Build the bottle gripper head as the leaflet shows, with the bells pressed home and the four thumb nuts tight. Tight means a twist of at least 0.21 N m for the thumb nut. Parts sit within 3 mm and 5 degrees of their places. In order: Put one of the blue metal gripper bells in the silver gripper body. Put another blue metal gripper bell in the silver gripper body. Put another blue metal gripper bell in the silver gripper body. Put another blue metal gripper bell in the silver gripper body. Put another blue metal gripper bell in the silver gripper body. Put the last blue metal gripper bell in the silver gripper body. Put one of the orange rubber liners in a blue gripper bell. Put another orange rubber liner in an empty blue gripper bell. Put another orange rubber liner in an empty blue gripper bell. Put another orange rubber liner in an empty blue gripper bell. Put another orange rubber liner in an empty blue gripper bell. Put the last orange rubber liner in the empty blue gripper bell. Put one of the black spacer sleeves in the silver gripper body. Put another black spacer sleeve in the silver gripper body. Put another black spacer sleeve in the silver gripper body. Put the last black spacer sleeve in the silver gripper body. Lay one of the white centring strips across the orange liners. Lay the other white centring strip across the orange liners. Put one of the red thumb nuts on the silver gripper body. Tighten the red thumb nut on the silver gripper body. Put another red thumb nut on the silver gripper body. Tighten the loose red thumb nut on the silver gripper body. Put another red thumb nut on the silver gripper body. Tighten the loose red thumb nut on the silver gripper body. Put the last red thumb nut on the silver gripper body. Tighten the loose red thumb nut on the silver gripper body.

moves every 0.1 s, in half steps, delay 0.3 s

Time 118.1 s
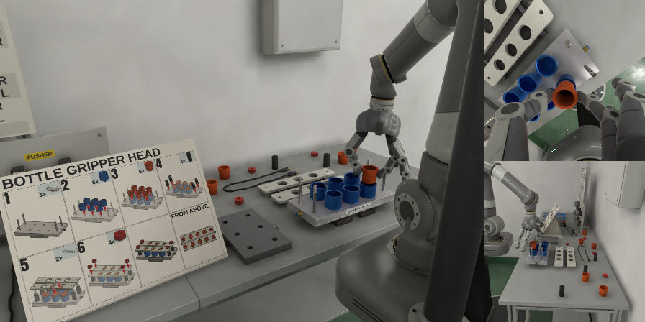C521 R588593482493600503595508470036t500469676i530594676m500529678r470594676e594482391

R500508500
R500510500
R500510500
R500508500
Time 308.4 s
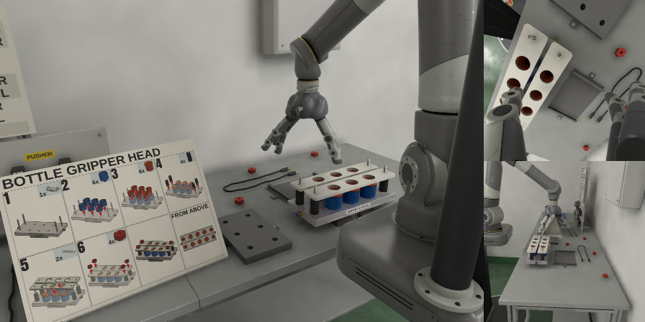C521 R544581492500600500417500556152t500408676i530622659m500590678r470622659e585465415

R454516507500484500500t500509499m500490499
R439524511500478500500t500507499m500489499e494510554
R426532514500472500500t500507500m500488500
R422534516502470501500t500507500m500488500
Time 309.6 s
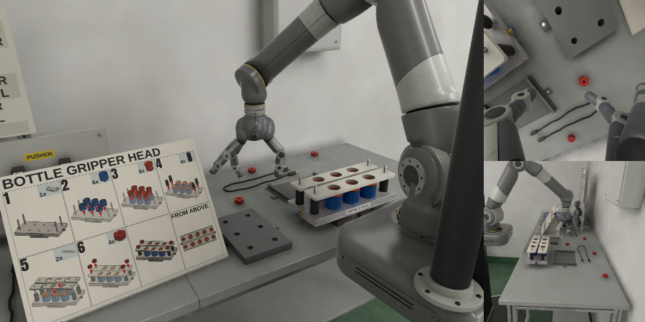C521 R506599498501600499400501509084t500438676i530624657m500546678r470624657e572478448

R469542504502488501500t500509500m500495500
R476536504502492501500t500511500m500496500
R485526503502494501500t500512500
R493516502t500512500
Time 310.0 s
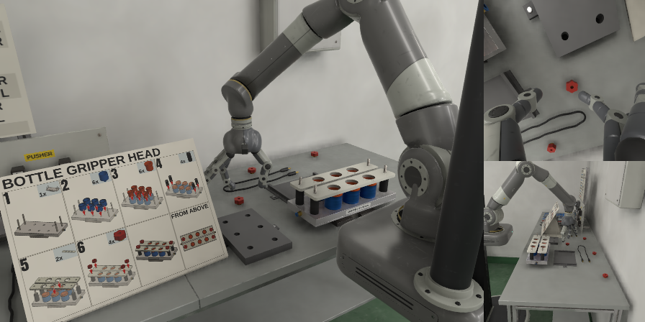C521 R497609500501600500400501497064t500449676i530624657m500536678r470624657e566484455

R496508502t500502499m500496499
R499504502t500507498i500496503m500487497r500496503
Rt500502500i500501500m500499500r500500499
Rt500509499i500497502m500492498r500497502
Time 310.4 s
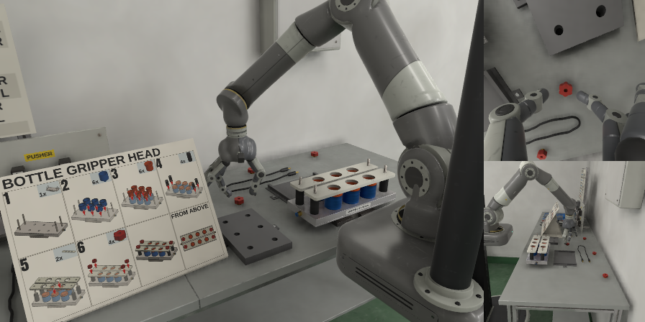C521 R495613500501600500400501495048t500460676i530624657m500532678r470624657e564487458

Rt500503501i500502498m500507502r500503498
Rr500502499
R500506500i500503498
R500514500
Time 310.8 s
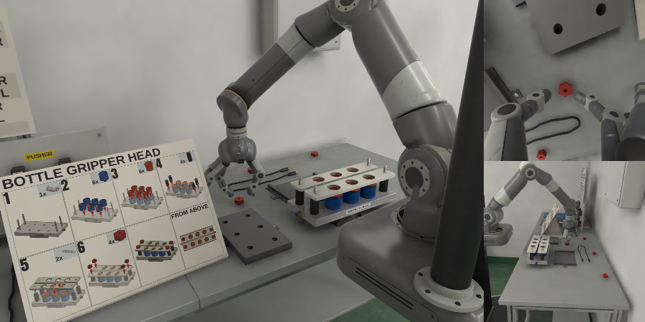C521 R495613500500600500400500495036t500466675i530622659m500526676r470623658e564487458

R498518499m500501500
R497518500
R497514500
R498508499
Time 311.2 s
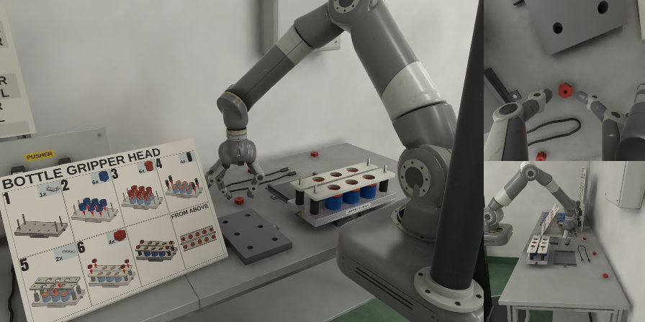C521 R495616500500600500400500495043t500465676i530625656m500532678r470624657e563488459

hold
hold
hold
R500502500
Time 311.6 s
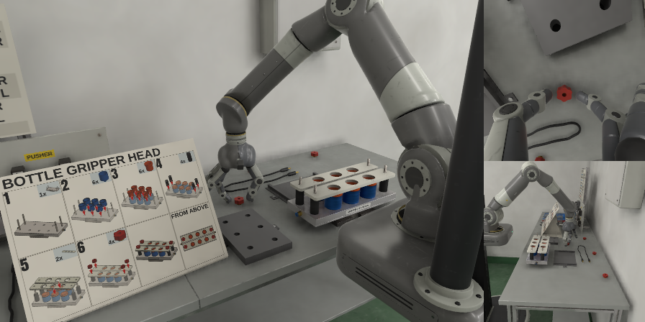C521 R495618500500600500400500495044t500465676i530625657m500532678r470624657e562489460

R500504500
R500506500
R497506500
R497506500
R500506500
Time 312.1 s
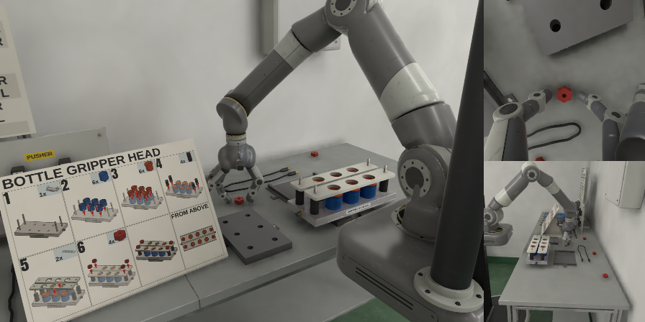C521 R495619500500600500400500495044t500465676i530625657m500532678r470624657e562489460

hold
hold
R500502500
hold
R500500500
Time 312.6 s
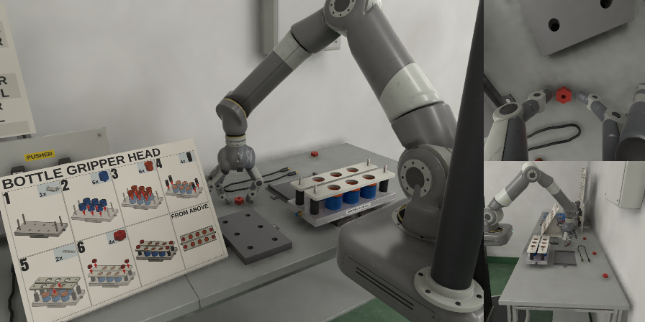C521 R494619500500600500400500495043t500465676i530625657m500532678r470624657e562490460

hold
Rt500500499
hold
Rt500504500m500496500
Rm500495500
Rt500504500m500495500
Rt500505500m500495500
Rt500505500m500495500
Rm500495500
Rt500505500m500495500
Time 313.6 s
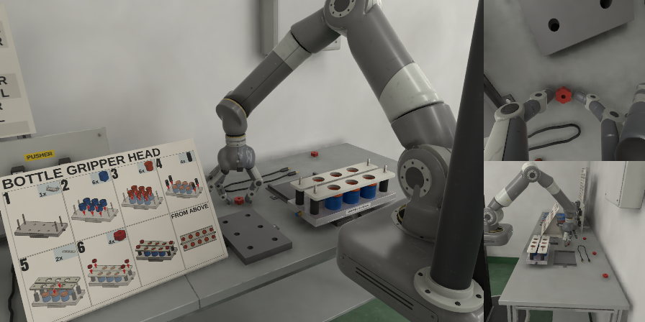C521 R494619500500600500400500495035t500469676i530625657m500528678r470624657e562489460

Rt500502500m500497499
Rt500506498i500497503m500490496r500496503
Rt500510497i500493506m500484494r500493506
R500496500t500511496i500492507m500483494r500492506
